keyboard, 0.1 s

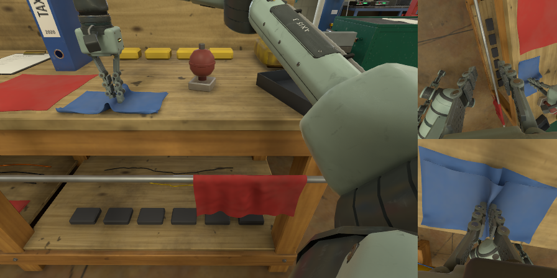R -248 225 523, 0 100 0, 100 0 0, 6. L -484 59 253, 0 94 35, 1 -35 94, 44. Camera 1107, 0 57 82, 100 0 0

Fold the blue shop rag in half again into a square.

R> r4 x1
